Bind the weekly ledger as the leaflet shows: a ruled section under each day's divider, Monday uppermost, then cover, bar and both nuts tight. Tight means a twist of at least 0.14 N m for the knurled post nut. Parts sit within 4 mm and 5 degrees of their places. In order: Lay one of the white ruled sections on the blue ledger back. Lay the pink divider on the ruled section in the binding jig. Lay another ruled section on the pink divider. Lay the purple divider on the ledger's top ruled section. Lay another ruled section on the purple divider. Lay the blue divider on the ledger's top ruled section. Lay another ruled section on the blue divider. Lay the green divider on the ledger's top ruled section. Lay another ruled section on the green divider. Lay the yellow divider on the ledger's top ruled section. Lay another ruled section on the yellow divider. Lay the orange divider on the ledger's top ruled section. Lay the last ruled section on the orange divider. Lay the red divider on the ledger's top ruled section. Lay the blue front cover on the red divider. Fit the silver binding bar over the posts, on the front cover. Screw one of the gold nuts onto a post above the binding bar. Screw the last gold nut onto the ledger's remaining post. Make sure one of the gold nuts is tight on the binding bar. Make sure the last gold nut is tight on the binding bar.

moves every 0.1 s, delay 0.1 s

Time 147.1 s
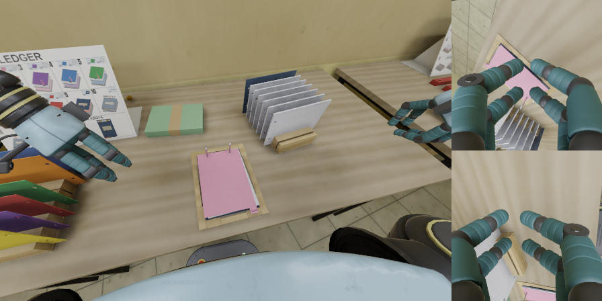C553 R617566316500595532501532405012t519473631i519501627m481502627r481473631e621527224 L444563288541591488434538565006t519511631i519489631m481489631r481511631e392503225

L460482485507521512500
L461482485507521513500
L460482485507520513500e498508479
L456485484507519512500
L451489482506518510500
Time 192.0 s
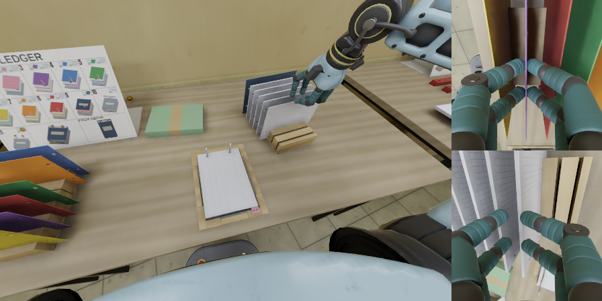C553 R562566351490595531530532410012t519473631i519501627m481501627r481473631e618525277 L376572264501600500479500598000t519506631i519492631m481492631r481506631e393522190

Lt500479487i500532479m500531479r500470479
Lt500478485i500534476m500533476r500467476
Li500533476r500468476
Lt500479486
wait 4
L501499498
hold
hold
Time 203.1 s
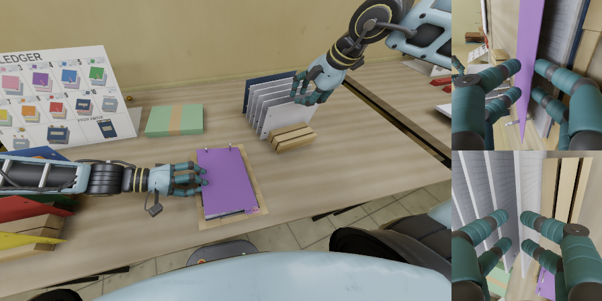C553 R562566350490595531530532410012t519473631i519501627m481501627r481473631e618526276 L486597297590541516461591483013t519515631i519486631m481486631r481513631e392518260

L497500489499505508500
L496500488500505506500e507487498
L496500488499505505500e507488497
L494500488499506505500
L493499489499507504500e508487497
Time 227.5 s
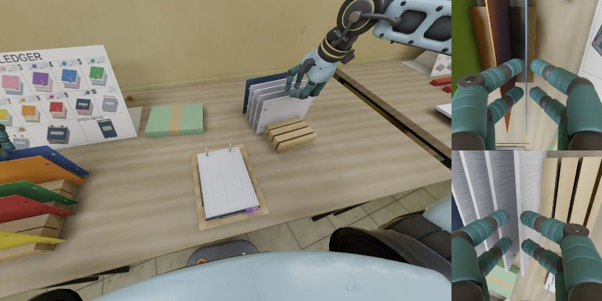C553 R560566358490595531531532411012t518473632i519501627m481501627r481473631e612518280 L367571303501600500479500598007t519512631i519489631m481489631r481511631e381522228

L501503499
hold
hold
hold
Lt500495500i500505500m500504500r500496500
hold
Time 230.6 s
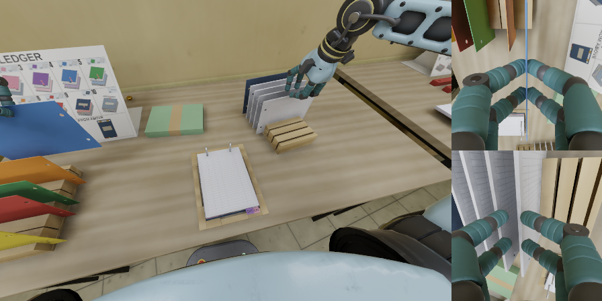C553 R560566358490595531531532411012t518473632i519501627m481501627r481473631e612518280 L398543310500600499479501598000t519505630i519494630m481495630r481506630e395502237

L567493513498497496500e518490525
L563497511497496494500e512497526
L556500508496494493500e506504526
L545504503495491490500
L535506499493489488500
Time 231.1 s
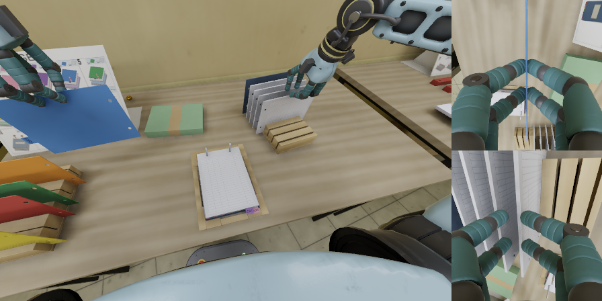C553 R560566358490595531531532411012t518473632i519501627m481501627r481473631e612518280 L423541315506600495474506596000t519505630i519494630m481495630r481506630e400500246

L528508495492488486500
L523509493491487485500
L521509493491487485500
L520509493491486485500
L520509494491486485500
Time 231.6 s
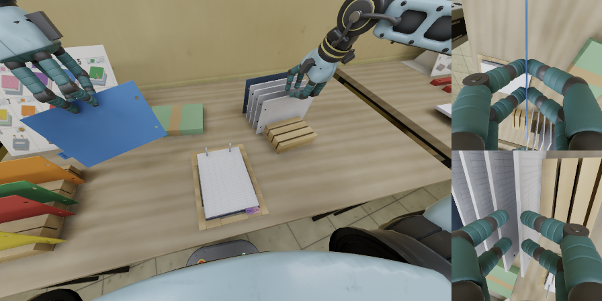C553 R560566358490595531531533411012t518473632i519501627m481501627r481473631e612518280 L435544313525596487461523589000t519505630i519494630m481495630r481506630e399502248

L520509494491486485500
L520510494491486485500
L520511494490487485500
L521511494490487485500
L521510493490487485500
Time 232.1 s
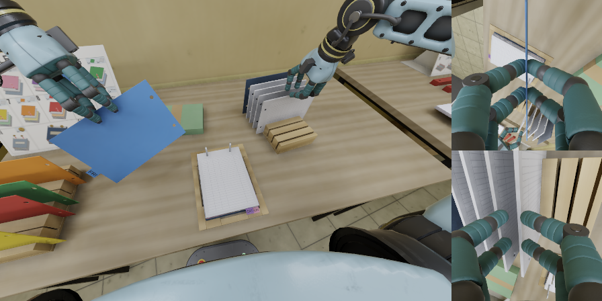C553 R560566358490595531531532411012t518473632i519501627m481501627r481473631e612518280 L444548311546587482452542577000t519505630i519494630m481495630r481506630e396505248

L522509493491486486500
L522509492491486486500e487514497
L522509492491486486500
L522510492491486485500
L522510493491487485500
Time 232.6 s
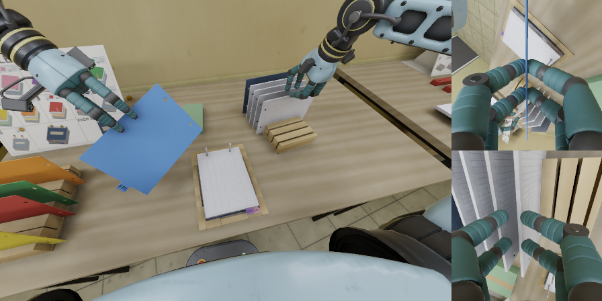C553 R560566358490595531531532411012t518473632i519501627m481501627r481473631e612518280 L453552308565574481448561561000t519505630i519494630m481495630r481506630e391510247

L522510493491487485500
L521510493490487485500
L521511492490486485500
L521513492490486486500
L522515492491486486500
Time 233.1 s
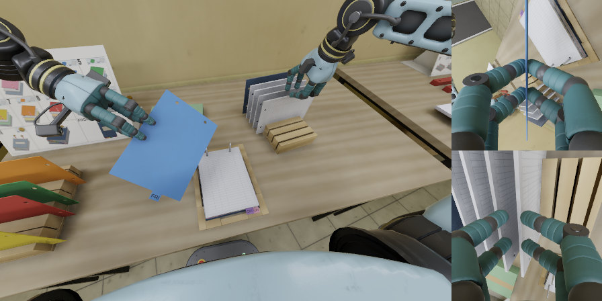C553 R560566358490595531531532411012t518473632i519501627m481501627r481473631e612518280 L462555306581557486453577542000t519505630i519494630m481495630r481506630e387516244

L521518492491486487500
L521521493491485487500
L521523493490485487500
L521524492490485487500t500480488m500532476r500468476
L521524492490485487500
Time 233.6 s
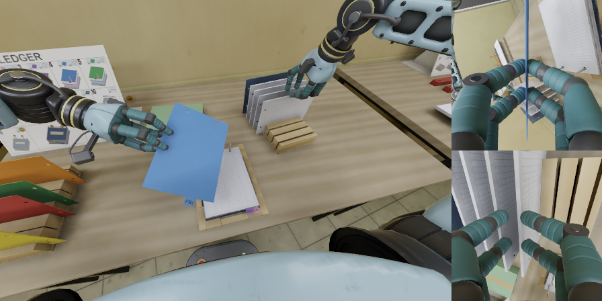C553 R560566358490595531531532411012t518473632i519501627m481501627r481473631e612518280 L471563304591540497461589523000t519505630i519494630m481495630r481506630e383523243

L521524491491485487500
L521524491491485487500
L521524491491486487500
L521524492491486487500
L520526492491487488500
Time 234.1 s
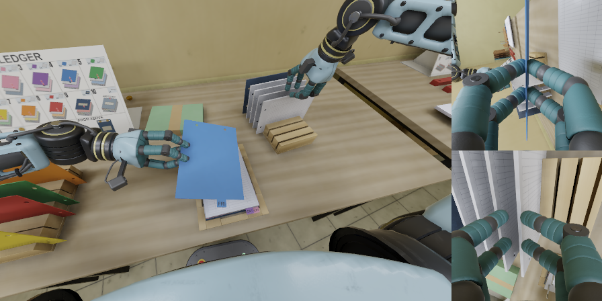C553 R560566358490595531531532411012t518473632i519501627m481501627r481473631e612518280 L480572301597524511476597504000t519505630i519494630m481495630r481506630e379533243

L516528493493489488500e497529509
L512529494495492489500e500523513
L507526495498495491500e503513516
L503521497499497494500e504505516
L501513499500498496500
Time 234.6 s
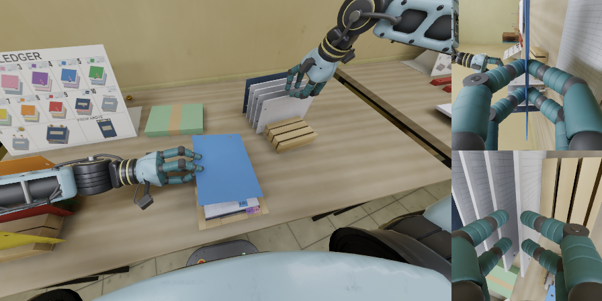C553 R560565358490595531531533411012t518473632i519501627m481501627r481473631e612518280 L486581300597510521491599494000t519505630i519494630m481495630r481506630e379541247

hold
hold
hold
hold
hold
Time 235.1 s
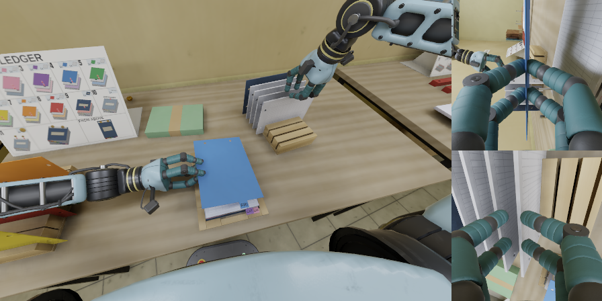C553 R560567358490595531531532411012t518473632i519501627m481501627r481473631e612518280 L486585300597508523494600493000t519505630i519494630m481495630r481506630e380542249

L500502499
L500505500501500501500
L500507501
L500507501
hold
hold
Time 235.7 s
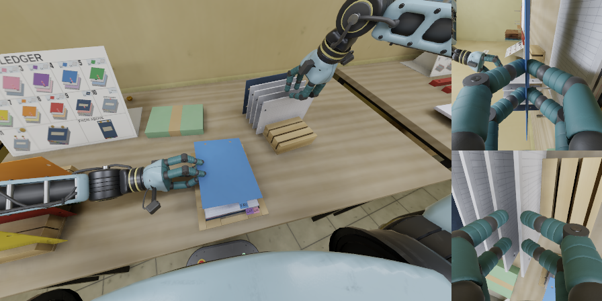C553 R560567358490595531531532411012t518473632i519501627m481501627r481473631e612518280 L486587300597508523493600494000t519505630i519494630m481495630r481506630e381541251

L500501499
hold
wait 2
L500500499500501500500
L501500499
L501501499500501499500t500481489m500532475
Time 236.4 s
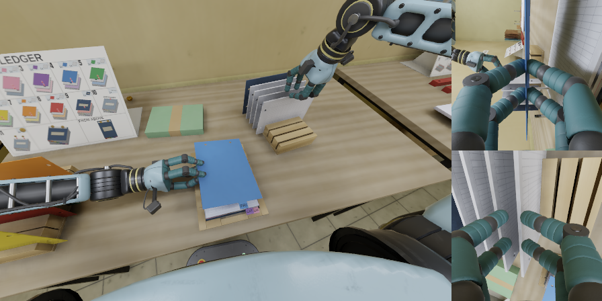C553 R560567358490595531531532411012t518473632i519501627m481501627r481473631e612518280 L486588300597508522493600494000t519505630i519494630m481495630r481506630e381540252

L501502500e504495508
L500505499
L500506499e505496509
L500508499
L500508499e505497510
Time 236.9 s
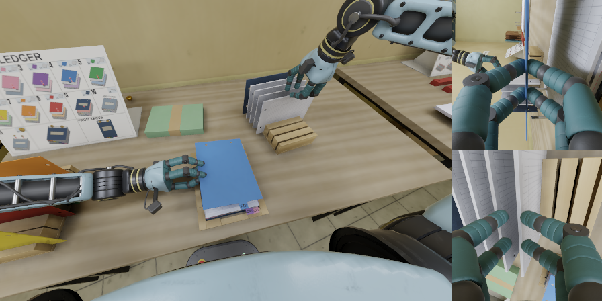C553 R560566358490595531531533411012t518473632i519501627m481501627r481473631e612518280 L486589300597507522494600494000t519505630i519494630m481495630r481506630e382539255

L501508499499500500500
L500507500498500501500e506495510
L500506500496500501500
L500505500495500502500e507490509
L501504500e508490510
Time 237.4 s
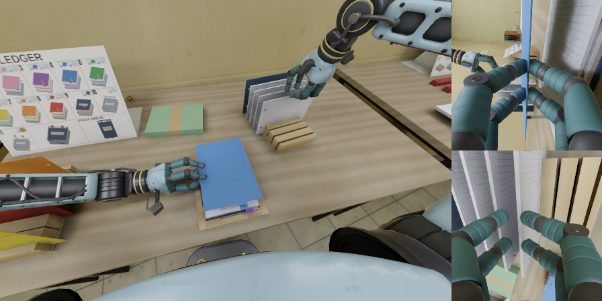C553 R560566358490595531531533411012t518473632i519501627m481501627r481473631e612518280 L486592300597508522493599492000t519506630i519495630m481494630r481505630e384538258

L501504500496500501500
Lt500479488i500530477r500470477
hold
hold
Li500530478m500534474r500471478e504495505
L500501499
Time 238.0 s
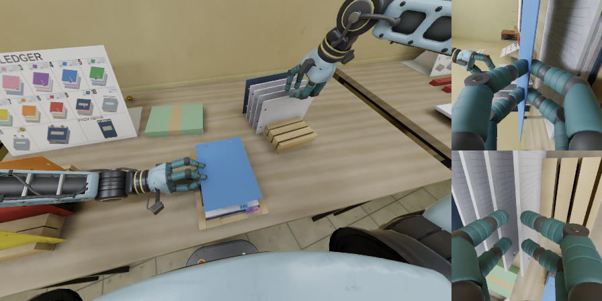C553 R560566358490595531531533411012t518473632i519501627m481501627r481473631e612518280 L486593301597510522493599490000t518507630i519496630m481493630r481504629e386535260

Le506492507
L500501498
hold
hold
hold
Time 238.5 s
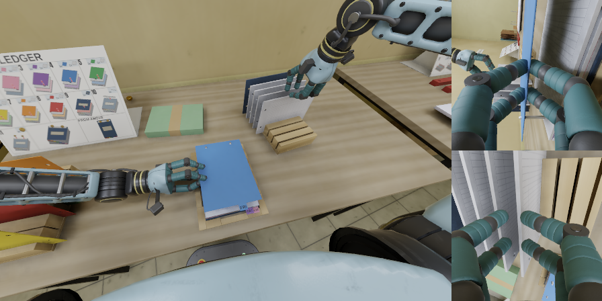C553 R560566358490595531531532411012t518473632i519501627m481501627r481473631e612518280 L486593300597510522492599489000t518507630i519496630m481494629r481505630e387534261

hold
hold
hold
L499500499500500502500t500488495i500516491m500519490r500483491
L499501498499501505500t500499500i500499500m500499500r500499500
L499502497498501509500t500502500i500498500m500498500r500502500
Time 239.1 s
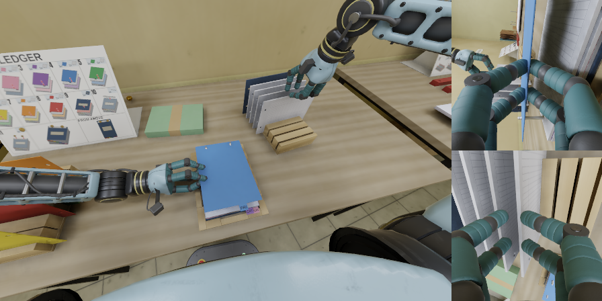C553 R560566358490595531531532411012t518473632i519501627m481501627r481473631e612518280 L486593300597511521491599488000t518507631i519495630m481493630r481505630e387533261

L500502497498501512500t500504500i500497500m500496500r500504500e508477500
L500502496497501514500t500504499i500497499m500497499r500504499
L500502496497501515500
L499503496497502515500t500502500m500501500r500502500
L499503495497503515500m500501500e513474499
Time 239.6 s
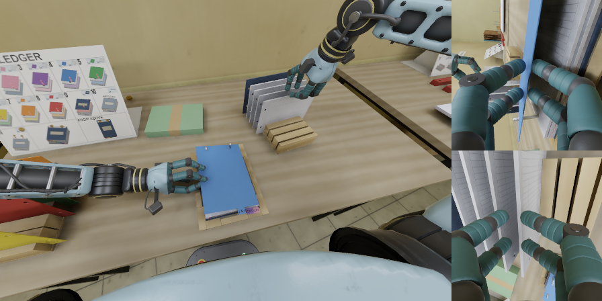C553 R560566358490595531531532411012t518473632i519501627m481501627r481473631e612518280 L486594299594528519475596485006t518512630i519490630m481488630r481510630e390523261

L499502494497503515500
L499501493498503514500e511478497
L498500492498504512500e510480497
L497500491499504509500
L496500491499505507500
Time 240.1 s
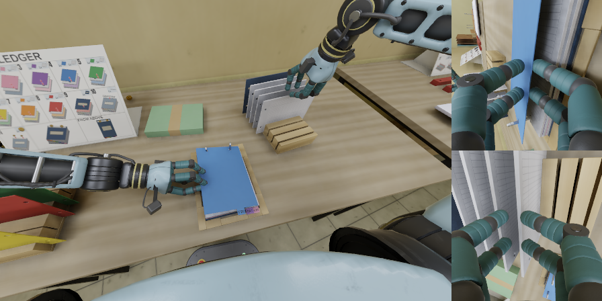C553 R560566358490595531531532411012t518473632i519501627m481501627r481473631e612518280 L485595297588546514457589483007t518513631i519490630m481489630r481510630e395514259

L495500491499505506500e509486498
L494500491500505505500
L492499491500506504500
L488498492500507503500e507489496
L485498493500507503500i500498500m500499500r500502500
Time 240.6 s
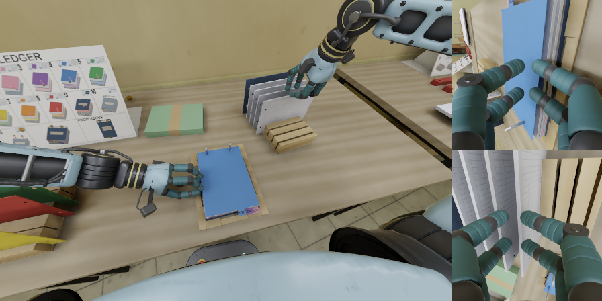C553 R560566358490595531531532411012t518473632i519501627m481501627r481473631e612518280 L483596293585552508449585486007t518513631i519490630m481489630r481510630e398509258

L486498495500507502500t500501500i500497501m500498501r500503501e503493496
L489499496500506502500i500497501m500497501
L493499497r500502501
hold
hold
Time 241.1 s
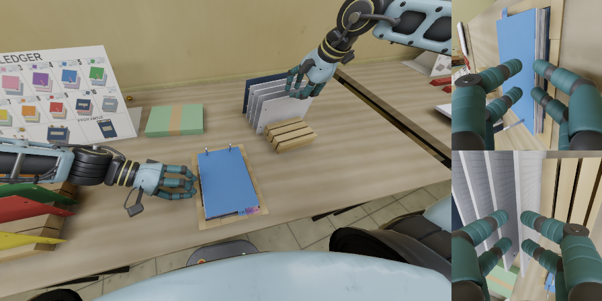C553 R560566358490595531531532411012t518473632i519501627m481501627r481473631e612518280 L479595292584554501446584490011t518514631i519487631m481487631r481513631e399507256

hold
L499496500501502501500e501499498
L497491502502505502500t500496498i500507497m500507497r500492497
L494482504504509505500t500498500i500502500m500502500r500498500e508487491
L492475506507513508500t500494498i500510496m500509496r500490496e512481488
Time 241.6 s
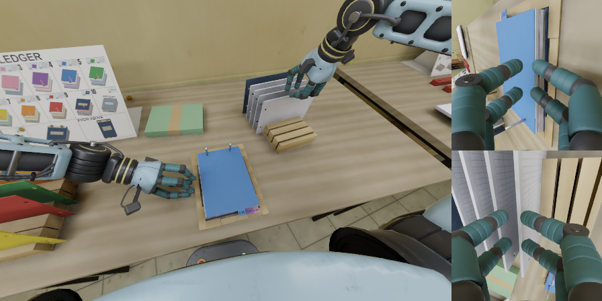C553 R560566358490595531531532411012t518473632i519501627m481501627r481473631e612518280 L478593292583556498444583494005t518512630i519490629m481490629r481510630e400505255

L490468508509516510500t500488495i500518491m500518491r500481490e511481484
L488465510510517511500t500499500i500501500m500501500r500498499e509483484
L487463510510518511500t500496499i500507498m500508498r500492497e506488485
L486463509510519511500t500502501i500498502m500498501r500501501e501493487
L482465507510519511500t500503502i500494503m500495503r500506503e496498487
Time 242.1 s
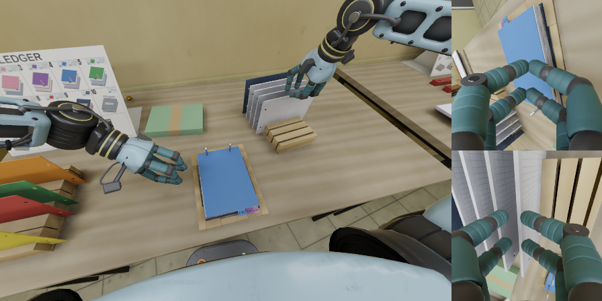C553 R560566358490595531531532411012t518473632i519501627m481501627r481473631e612518280 L473580296572568488434573518000t518508629i519495629m481493629r481506629e403498248

L478467504510519511500m500495502e491503487
L470471499510519511500e485508485
L464474495510519512500r500502500e481512482
L458478492510519512500
L455480492510518512500i500499500
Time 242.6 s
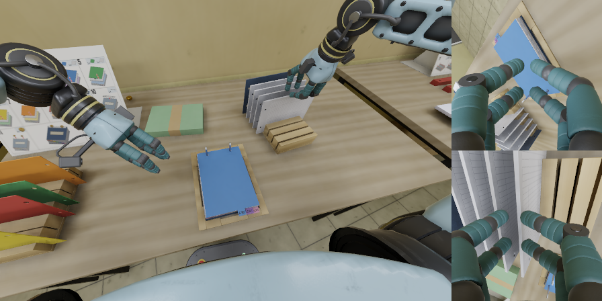C553 R560566358490595531531532411012t518473632i519501627m481501627r481473631e612518280 L461569296557580482432558545006t518511631i519489631m481488631r481512631e397501241

L455482491510519512500
L456482491510519512500
L456482491509520512500
L455481491509520512500
L455481491509520512500
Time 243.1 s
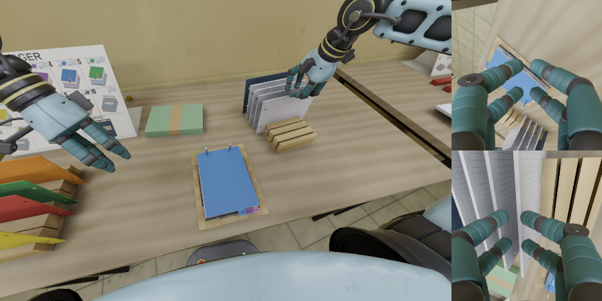C553 R560566358490595531531532411012t518473632i519501627m481501627r481473631e612518280 L442561293538591482439539569007t518511631i519489631m481488631r481512631e395502232

L455482490510519512500
L455482489510519512500
L455483489509519512500
L453485489509518511500
L450489490508517510500
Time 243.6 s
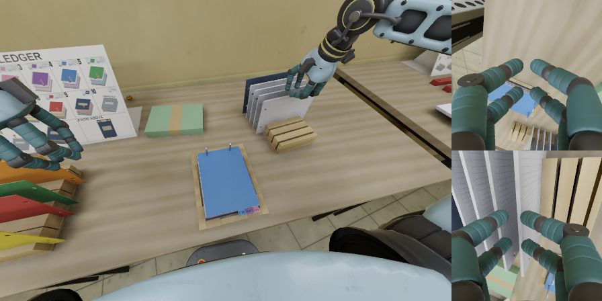C553 R560566358490595531531532411012t518473632i519501627m481501627r481473631e612518280 L424554290520597488454520586007t518511631i519489631m481488631r481512631e391505224

L445494489507515509500e483524482
L440499488505513508500
L436504486504511507500e485528481
L434507485504510507500e494517477
L433508484504509506500e500510476
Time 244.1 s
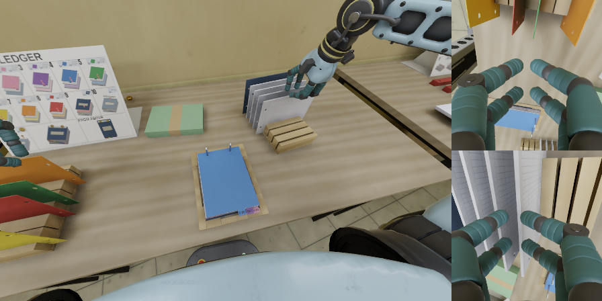C553 R560566358490595531531532411012t518473632i519501627m481501627r481473631e612518280 L400554286509599495468508594007t518511631i519489631m481488631r481512631e385516215

L434508484504509506500
L438510485504508506500
L445514487503508506500
L459519490502506505500
L474523492
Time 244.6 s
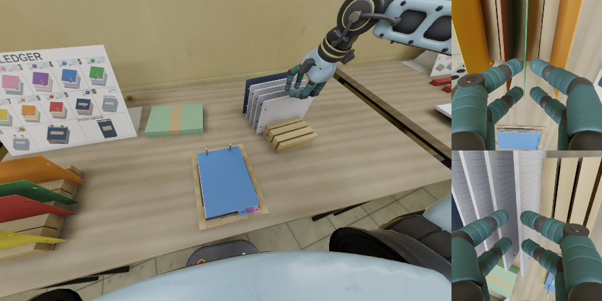C553 R560566358490595531531533411012t518473632i519501627m481501627r481473631e612518280 L376558281502600500477501597007t518511631i519489631m481488631r481512631e385521208

L487521495
L495517497500502501500
L499510498
hold
hold
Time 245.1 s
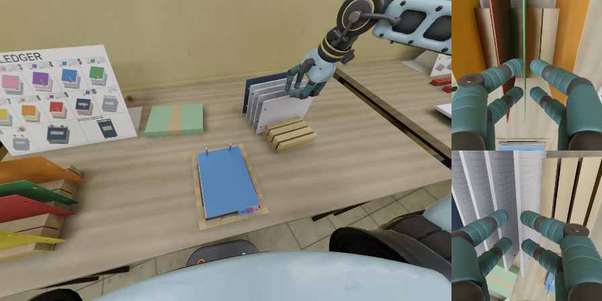C553 R560566358490595531531532411012t518473632i519501627m481501627r481473631e612518280 L372564280501600500479500598007t518511631i519489631m481488631r481512631e384523206

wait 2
R500503500
R500507500
R500514501
R499519500
R500520500
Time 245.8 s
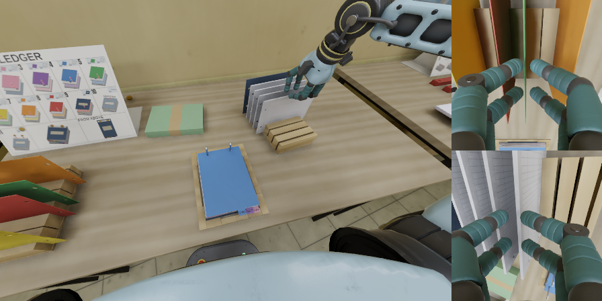C553 R560568358490595531531532411012t518473632i519501627m481501627r481473631e612519281 L372565280501600500480500598007t518511631i519489631m481488631r481512631e384523206

R500518499
hold
R500506499
hold
hold
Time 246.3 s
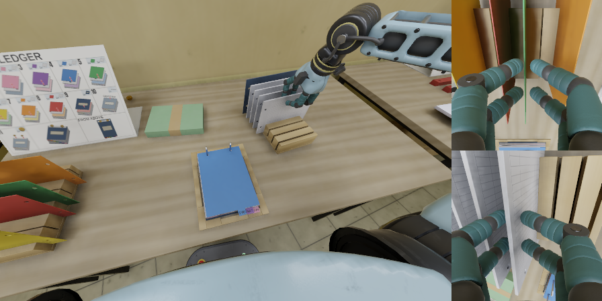C553 R560574358490595531531532411012t518473632i519501627m481501627r481473631e613520281 L372565280501600500480500598007t518511631i519489631m481488631r481512631e384523206

hold
Rt500509499i500496496m500496496r500508500
Rt500514500
Rt500514500r500508500
Rt501514499i500498498m500498499r500509500
Rt501516497i500496497m500496498r500509499
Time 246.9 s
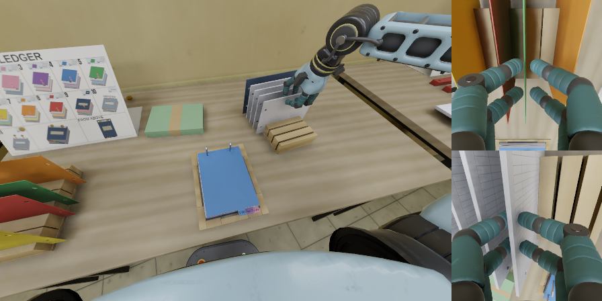C553 R559574359490595531531533411000t518483633i519499624m481499624r481481631e613520281 L372565280501600500480500598007t518511631i519489631m481488631r481512631e384523206

Rt501518495i500493495m500493496r500509499
Rt501520492i500491493m500490494r500510498
Rt500523489i500488492m500489493r500510498
Rt500524488m500488492
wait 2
R502498498
R502494498
R502484498
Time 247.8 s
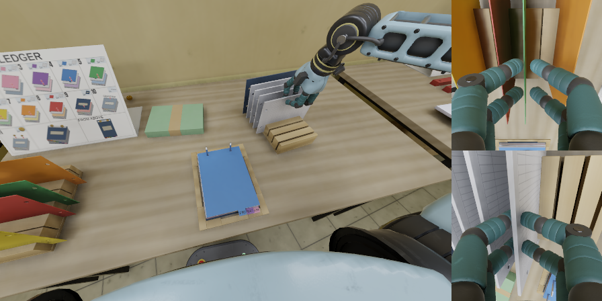C553 R559574359490594531532533411000t519487633i519501625m481500625r481486632e613520281 L372565280501600500480500598007t518511631i519489631m481488631r481512631e385522206

R502473498
R501461499
R501457499
R498458497498502500500
R496463494496504501500
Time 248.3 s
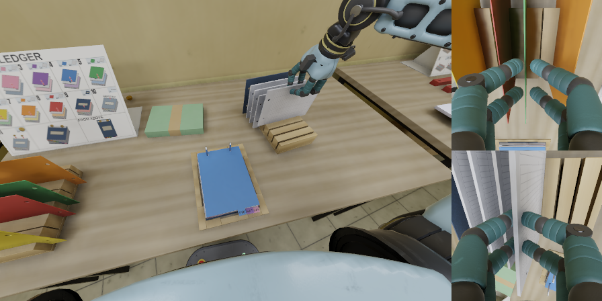C553 R560561359490595531531532411000t519489632i519502625m481499624r481485633e611516280 L372565280501600500480500598007t518511631i519489631m481488631r481512631e384522206

R493474488493507503500t499510495i500491496m500495498
R489484484490509505500t499515492m500493497e494494503
R487494480488511507500t499519490m500491496
R486499478486512508500t499522488m500489494
R486500477485513508500t499523487m500488492
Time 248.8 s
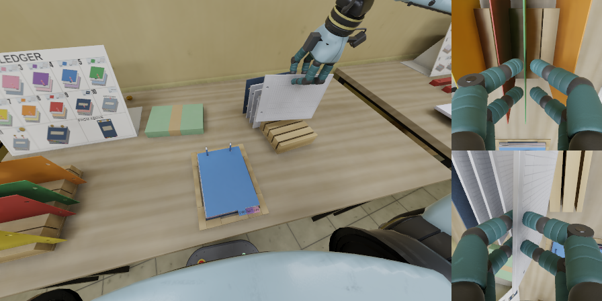C553 R555555353486597520518522404000t518489632i519503625m481499625r481485633e609513281 L372565280501600500480500598007t518511631i519489631m481488631r481512631e384523206

R485501477485513509500
R485501477485513509500
R485501477485513509500
R486501477485513508500
R486501477484513508500
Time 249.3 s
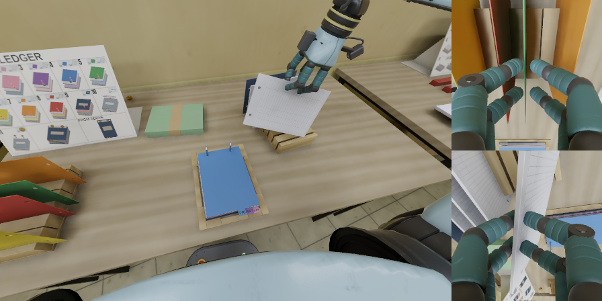C553 R549555344477597504499503400000t518490632i519503625m481498624r481484633e608513281 L372565280501600500480500598007t518511631i519489631m481488631r481512631e384523206

R486503478484513508500
R486505480484513509500
R486508483485513509500
R487510484485513509500
R487510484485513509500
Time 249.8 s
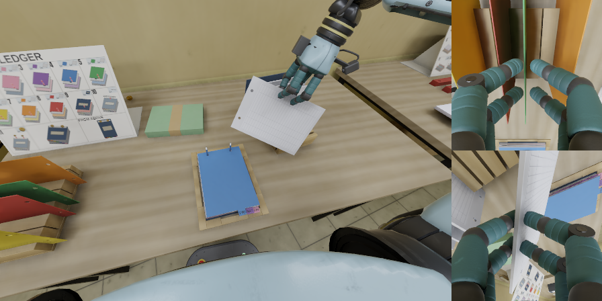C553 R543558336466593489481482404000t518490632i519504625m481498624r481484633e609514281 L372565280501600500480500598007t518511631i519489631m481488631r481512631e384523206

R487509484485513509500
R487509484485513509500
R487509484485513509500
R486510484485513508500
R486510484485513508500
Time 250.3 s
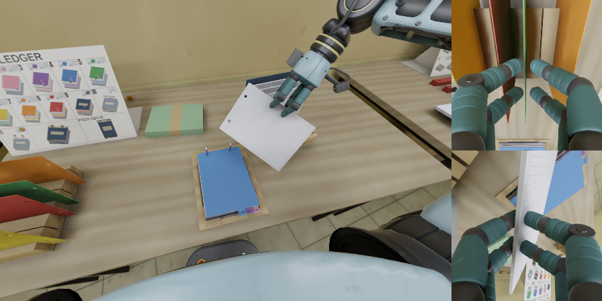C553 R537562330452585478468460414000t518490631i519504625m481498624r481484633e611518281 L372565280501600500480500598007t518511631i519489631m481488631r481512631e384523206

R486510483485513508500
R486510483485513509500
R486510482485513509500e511517497
R486510483485513509500
R486510483485513509500
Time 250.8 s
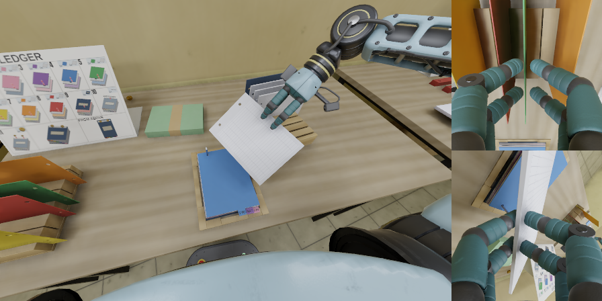C553 R531566323438573472460440431000t518490631i519504626m481498624r481484633e615523280 L372565280501600500480500598007t518511631i519489631m481488631r481512631e384523206

R487509484485513509500
R487509484485513509500
R486510484485513509500
R486510483485513509500
R486511483485513508500
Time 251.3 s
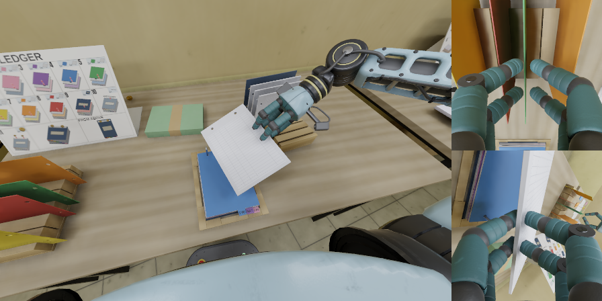C553 R525570317425559471457423453000t518490631i519504626m481498624r481484633e619529278 L372565280501600500480500598007t518511631i519489631m481488631r481512631e384523206

R487513483486512508500
R488516484487512508500
R490519485488511508500
R492522486488510507500
R494524487489509506500
